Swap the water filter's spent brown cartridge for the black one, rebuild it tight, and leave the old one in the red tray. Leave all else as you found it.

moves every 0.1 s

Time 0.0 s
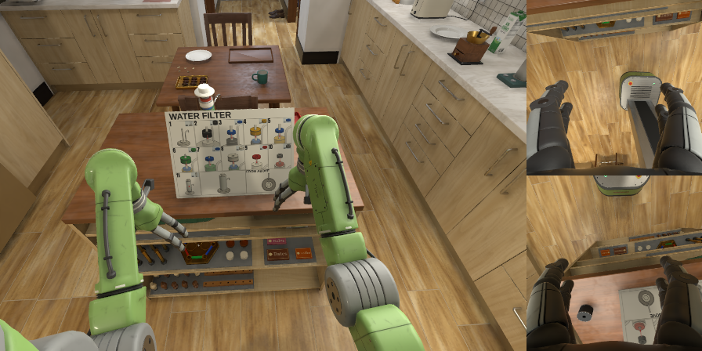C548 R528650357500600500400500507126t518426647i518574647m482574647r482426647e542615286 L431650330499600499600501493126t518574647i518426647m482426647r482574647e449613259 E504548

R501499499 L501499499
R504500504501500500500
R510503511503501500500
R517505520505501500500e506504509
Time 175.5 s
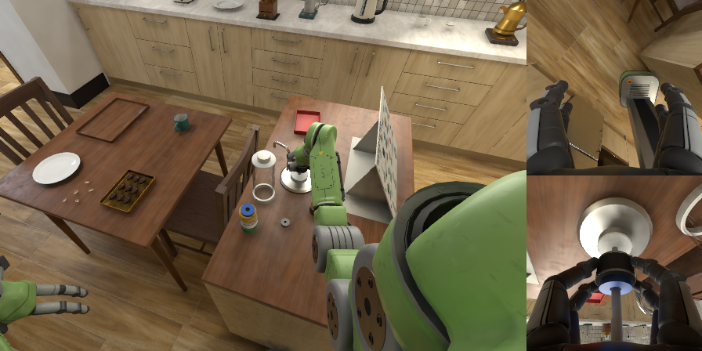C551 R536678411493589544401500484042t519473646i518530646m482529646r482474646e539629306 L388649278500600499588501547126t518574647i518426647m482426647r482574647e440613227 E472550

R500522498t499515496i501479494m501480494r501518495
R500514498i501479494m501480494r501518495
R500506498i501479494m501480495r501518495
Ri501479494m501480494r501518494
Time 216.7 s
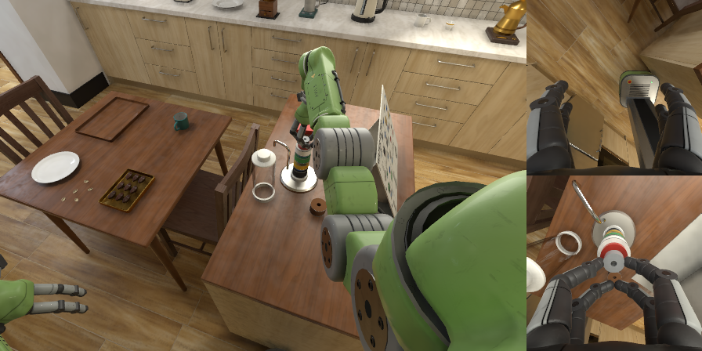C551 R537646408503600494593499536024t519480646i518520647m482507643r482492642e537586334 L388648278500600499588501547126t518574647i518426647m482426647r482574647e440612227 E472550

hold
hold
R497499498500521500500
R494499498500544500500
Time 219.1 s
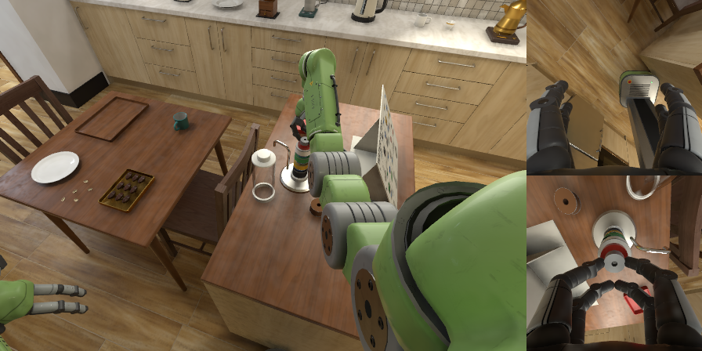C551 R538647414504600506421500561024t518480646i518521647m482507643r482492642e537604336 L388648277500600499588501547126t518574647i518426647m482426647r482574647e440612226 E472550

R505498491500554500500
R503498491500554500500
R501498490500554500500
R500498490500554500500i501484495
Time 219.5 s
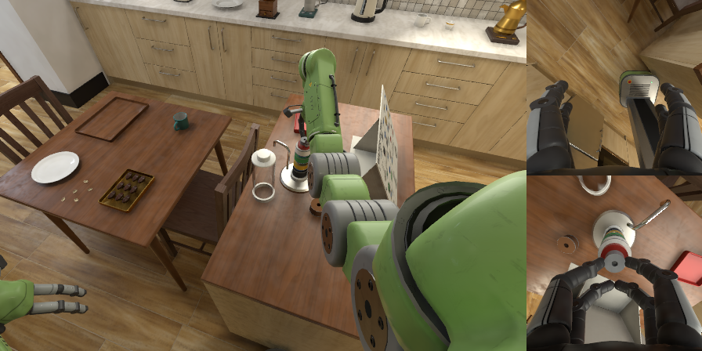C551 R539647412507600501488499599024t518481646i518521647m482507643r482492642e537605336 L388648277500600499588501547126t518574647i518426647m482426647r482574647e440612227 E472550

R498498490500555500500
R497498490500551500500
R498498493500532500500
R499498496500512500500
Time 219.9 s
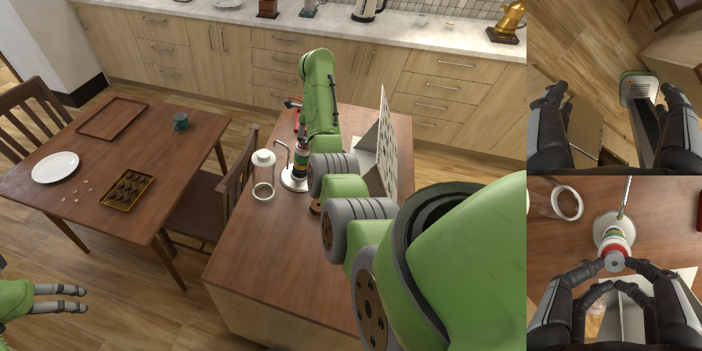C551 R539647409507600497545499590024t518481646i518521647m482507643r482492642e537605336 L388648278500600499588501547126t518574647i518426647m482426647r482574647e440612227 E472550

hold
hold
Rt500507498i501488496
R500498498500499500500t500502499i500496499
R500498498500498500500t500499500i500501500m500501500r500499500
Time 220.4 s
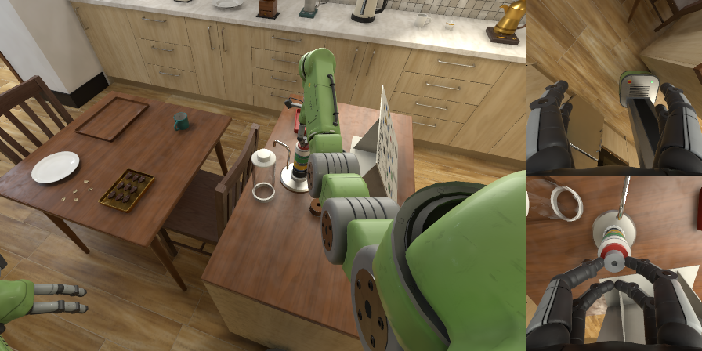C551 R539647409507600497544499590026t518480647i518522647m482507643r482492642e537605336 L388648278500600499588501547126t518574647i518426647m482426647r482574647e440612227 E472550

Rt500499500i500501500m500502500r500498500
R500499498500499500500t500498500i500502500m500503500r500497500
R500499498500499500500t500498500i500502500
R500499499500498500500t500495500i500505500m500509502r500491502
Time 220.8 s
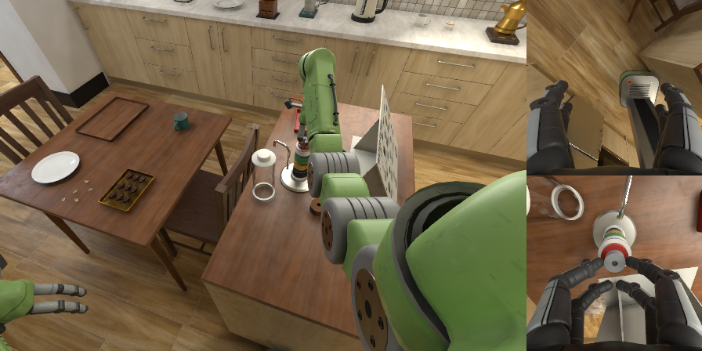C551 R539647409507600497543499590031t518477647i518524647m482510643r482489643e537605337 L388648278500600499588501547126t518574647i518426647m482426647r482574647e440612227 E472550

R500499499500495500500t500492500i500507499m500516503r500485503
R501499502500477500500t500494500i500505499m500516503r500485503
R501499505500457500500m500512502r500488502
R500499506500447500500m500507501
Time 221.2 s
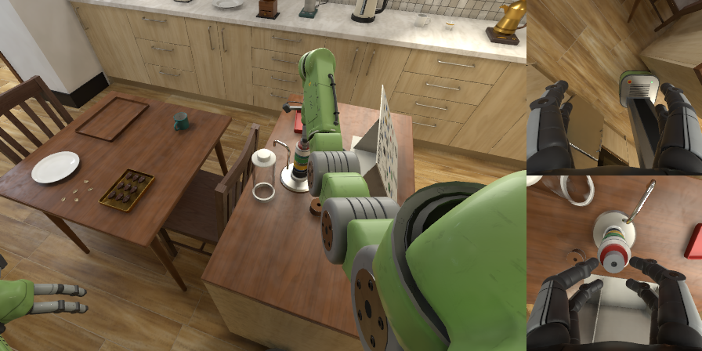C551 R539647411507600500502500600043t518471647i518530647m482527646r482473646e537604337 L388648278500600499588501547126t518574647i518426647m482426647r482574647e440612227 E472550

R499499506500444500500
R498499505500444500500
R497499505500445500500
R496499504500445500500
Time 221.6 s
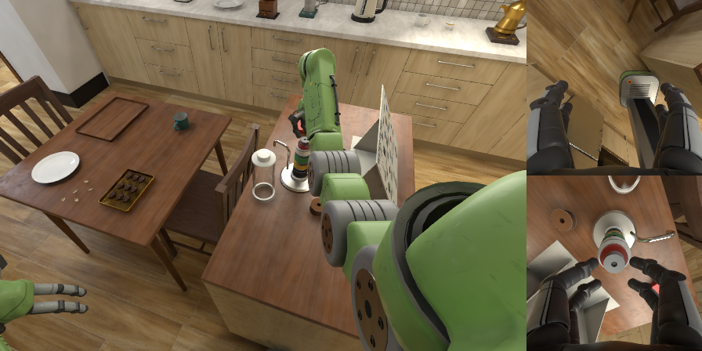C551 R538647414505600505429500570043t518471647i518530646m482529646r482471646e537604337 L388648278500600499588501547126t518574647i518426647m482426647r482574647e440612227 E472550

R494499503500444500500r500499501
R493499501500444500500
R492499500500444500500
R492499499500445500500
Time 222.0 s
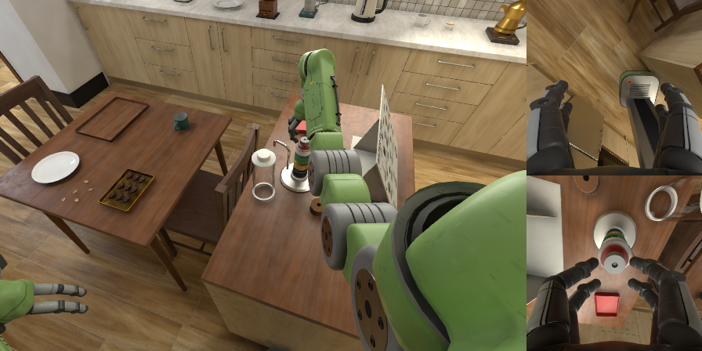C551 R535647415500600507400500496043t518471647i518530646m482529646r482470647e537603336 L388648278500600499588501547126t518574647i518426647m482426647r482574647e440612227 E472550

R492498498500444501500
R492499495500444500500
R493499494500445500500
R494500493500445500500
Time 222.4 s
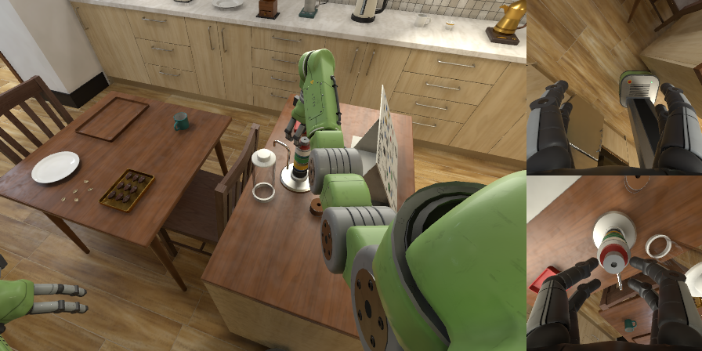C551 R532647414495600504434500425043t518471647i518530646m482529646r482470647e537601336 L388648278500600499588501547126t518574647i518426647m482426647r482574647e440612227 E472550

R496499493500444501500
R497499491500444500500
R498499490500445500500e499497500 Le499499501
R500499490500444500500
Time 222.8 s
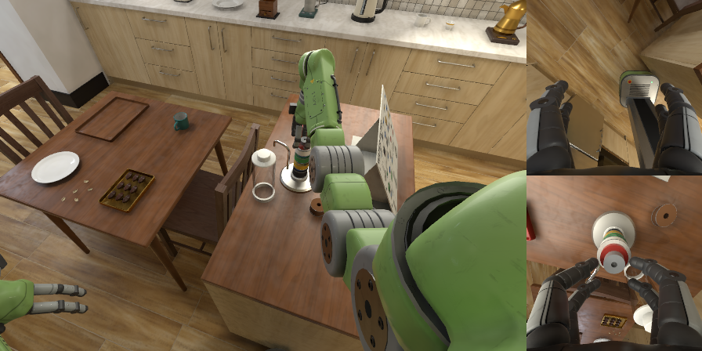C551 R531647411493600499509500400043t518471647i518530646m482529646r482470647e537599336 L388648278500600499588501547126t518574647i518426647m482426647r482574647e440611227 E472550

R502499491500444500500
R503499491500444500500
R505499491500445500500
R506498492500445500500
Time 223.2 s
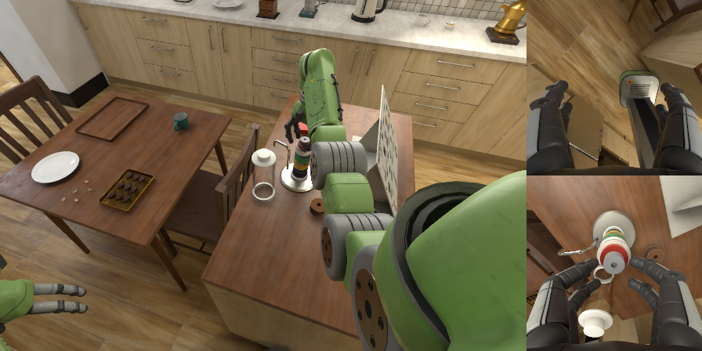C551 R533647408496600495578500438043t518471647i518530646m482529646r482470647e537596335 L388648278500600499588501547126t518574647i518426647m482426647r482574647e440611227 E472550

R506499494500444500500
R506499495500444500500
R506499497500448500500
R505498498500466500500
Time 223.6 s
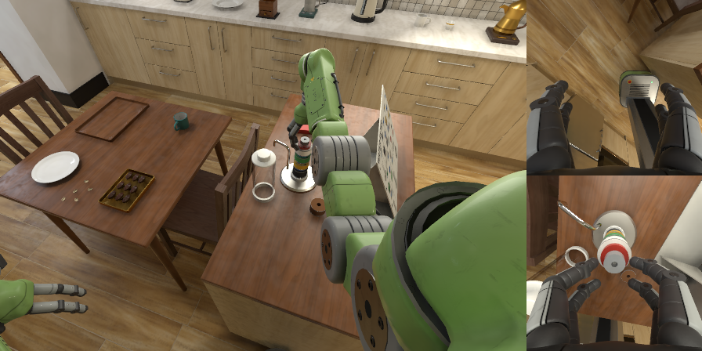C551 R535647407501600493600500510043t518471647i518530646m482529646r482470647e537591334 L388648278500600499588501547126t518574647i518426647m482426647r482574647e440611227 E472550

R502498498
hold
hold
Rt500506500i500495500m500495501r500506500
Rt500512500i500489500m500490501r500512500
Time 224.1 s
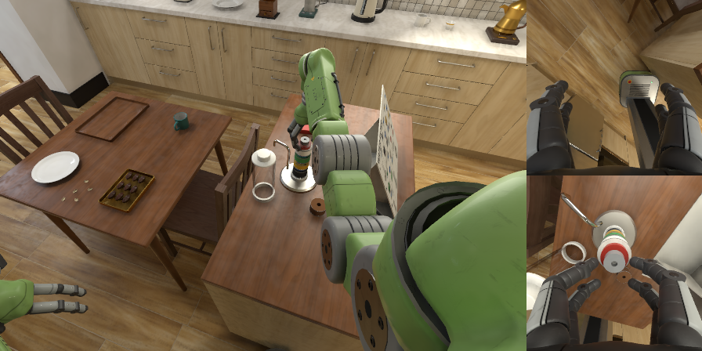C551 R536647407501600493599500514041t518472647i518529646m482528646r482471647e537590334 L388648278500600499588501547126t518574647i518426647m482426647r482574647e440611227 E472550

Rt500512500i500488500m500488500r500513500
Rt500511500i500488500m500488500r500512500
Rt500500499i500501500m500494500r500506500
Rt500504499i500497499m500499500r500502499
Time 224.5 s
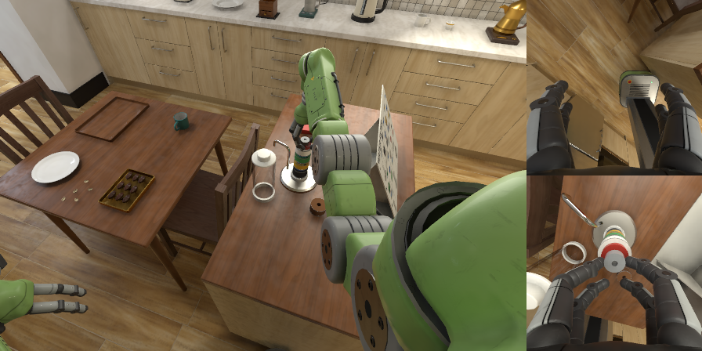C551 R536647407501600493599500514026t518480648i518522648m482515647r482485647e537590334 L388648278500600499588501547126t518574647i518426647m482426647r482574647e440611227 E472550

Rt500507497i500491496m500496497r500505497
Rt500511497i500485496m500491496r500510496
Rt500513495i500483494m500489495r500512495
Rt500512496i500484495r500508497
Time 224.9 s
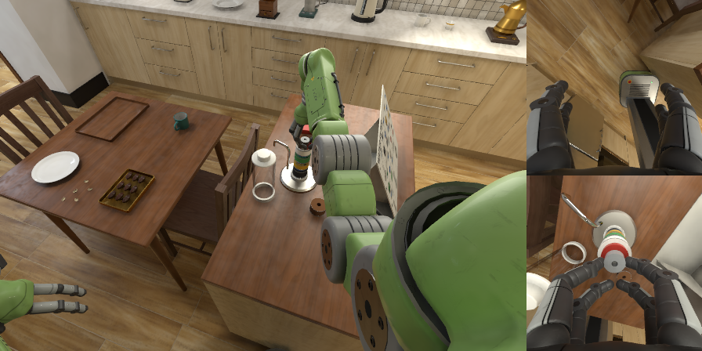C551 R535647407501600493599500514025t518481647i518522647m482508643r482494643e537590334 L388648278500600499588501547126t518574647i518426647m482426647r482574647e440611227 E472550

R498499499500512500500
R495499499500534500500
R494499500500550500500m500497499
R493499501500557500500
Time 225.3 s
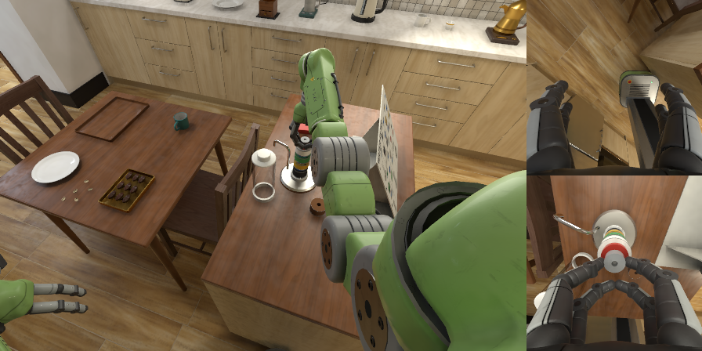C551 R534647407498600493596500473024t518481647i518521647m482507643r482494643e537593335 L388648278500600499588501547126t518574647i518426647m482426647r482574647e440611227 E472550

R494499503500557500500
R495500504500557500500
R497500505500557500500
R498499506500557500500
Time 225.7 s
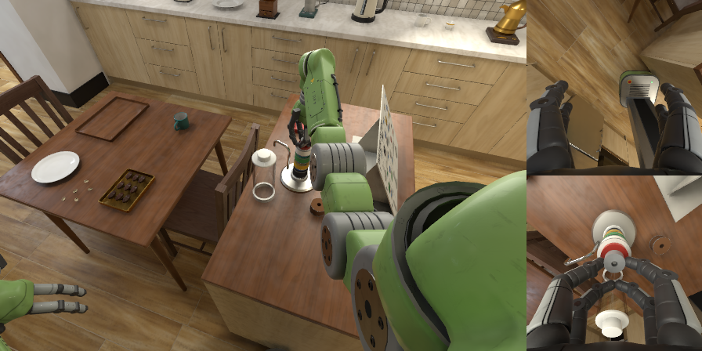C551 R531647410494600496545499410024t518481647i518521647m482508643r482494643e537597335 L388648278500600499588501547126t518574647i518426647m482426647r482574647e440611227 E472550

R500499507500557499500
R501500507500557499500
R503499506501557500500
R504499504501557500500
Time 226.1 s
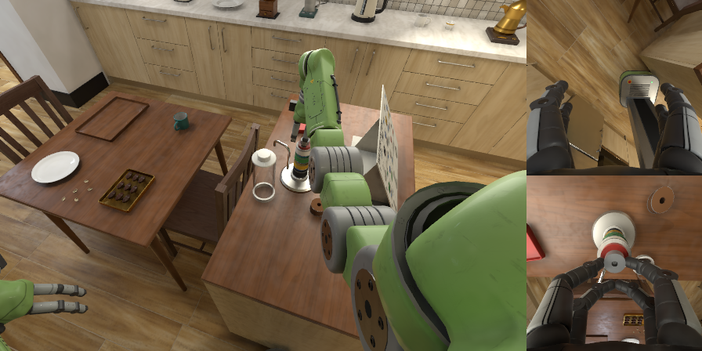C551 R531647413494600502464500407024t518481647i518521647m482508643r482494643e537601336 L388648278500600499588501547126t518574647i518426647m482426647r482574647e440611227 E472550

R506499503500557500500
R506499503500557500500
R507499501500557500500
R508499500500557500500
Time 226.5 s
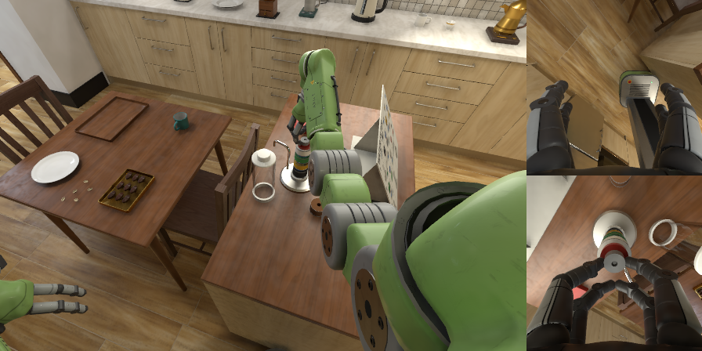C551 R534647415497600506407500463024t518481647i518521647m482508643r482494643e537603336 L388648277500600499588501547126t518574647i518426647m482426647r482574647e440611227 E472550

R508499499500557500500
R507500497500556500500
R507500495500557500500
R506500494500557500500
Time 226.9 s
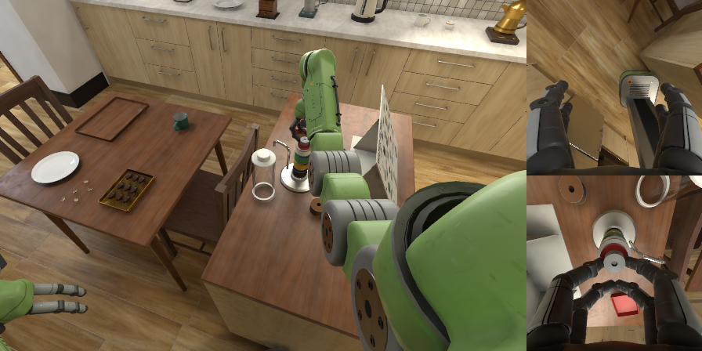C551 R537647415503600506410500543024t518481647i518521647m482508643r482494643e537604337 L388648278500600499588501547126t518574647i518426647m482426647r482574647e440611227 E472550

R505500493500557500500
R504500492500557500500
R502499491500557500500
R501499491500557500500
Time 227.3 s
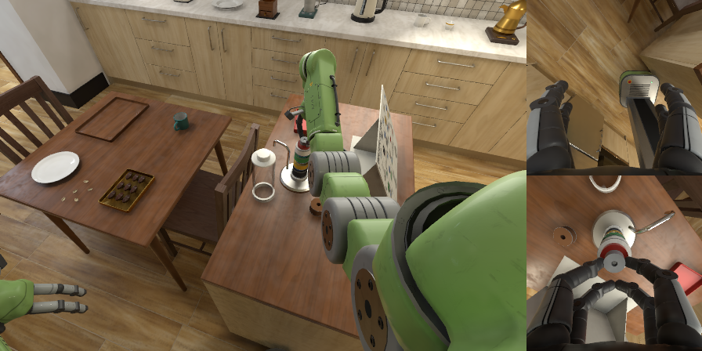C550 R539647413506600502471500596024t518481647i518521647m482508643r482494643e537604337 L388648278500600499588501547126t518574647i518426647m482426647r482574647e440611227 E472550

R499499491500557500500
R498499491500557500500
R498499493500544500500
R499499497500522500500
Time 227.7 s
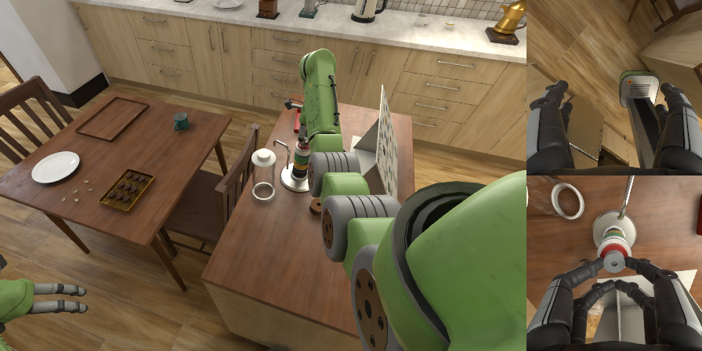C550 R539647410506600497545500589024t518480647i518521647m482508643r482494643e537605337 L388648278500600499588501547126t518574647i518426647m482426647r482574647e440611228 E472550

hold
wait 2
Rt500507498i499493498m500498499r500502499
Rt500501500i500499500m500499500r500501500
R500499500500498500500t500499500i500501500m500501500r500499500
